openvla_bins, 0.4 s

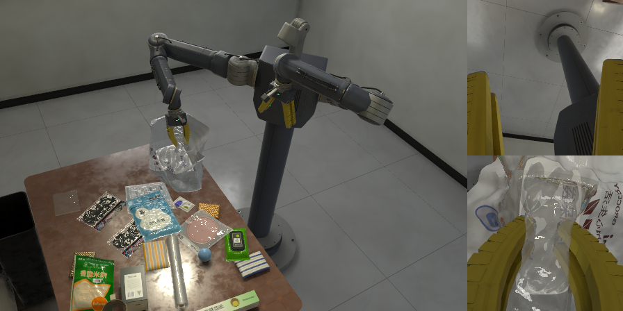R -253 -55 1956, 12 91 39, -92 25 -30, 24. L 171 -150 1645, -10 75 66, -75 -49 45, 110. Camera 1456, 9 -75 -66

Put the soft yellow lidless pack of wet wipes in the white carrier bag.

126 186 170 128 128 128 44 128 128 128 128 128 128 255
